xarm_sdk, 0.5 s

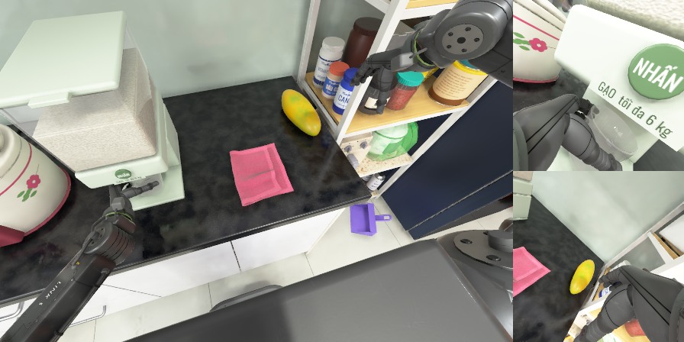R 437 -365 282, 0 0 -100, 100 0 0, 81, tips 13 -10 103, 18 89 104, 3 90 105, -11 90 102, -24 88 86. L 518 195 71, 69 -63 -34, -67 -74 0, 78, tips 12 6 104, 17 -85 105, 3 -83 106, -10 -80 102, -23 -79 90. Camera 121 -21 577, 54 -16 -83, -28 -96 0
right.set_servo_cartesian([437.4, -365.2, 281.9, -179.9, -0.1, 90.0])
right.set_gripper_position(850)
right.move_thumb(12.5, -10.3, 103.3)
right.move_index(17.8, 89.0, 104.3)
right.move_middle(3.3, 89.6, 105.3)
right.move_ring(-10.6, 89.9, 102.2)
right.move_little(-23.7, 87.8, 85.8)
left.set_servo_cartesian([518.3, 194.8, 70.9, 179.5, -69.9, -41.8])
left.set_gripper_position(818)
left.move_thumb(12.3, 6.3, 104.2)
left.move_index(17.5, -84.5, 105.0)
left.move_middle(3.3, -83.2, 105.8)
left.move_ring(-10.4, -79.8, 102.1)
left.move_little(-23.0, -78.7, 90.3)

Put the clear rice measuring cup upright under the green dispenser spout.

right.set_servo_cartesian([437.3, -365.4, 281.8, -180.0, 0.0, 90.0])
left.set_servo_cartesian([519.6, 199.2, 63.5, 179.8, -69.9, -41.8])
left.set_gripper_position(661)
left.move_thumb(12.2, -0.8, 105.1)
left.move_index(17.1, -80.4, 106.0)
left.move_middle(3.3, -82.5, 106.3)
left.move_ring(-10.4, -78.5, 102.2)
left.move_little(-23.5, -79.6, 89.9)
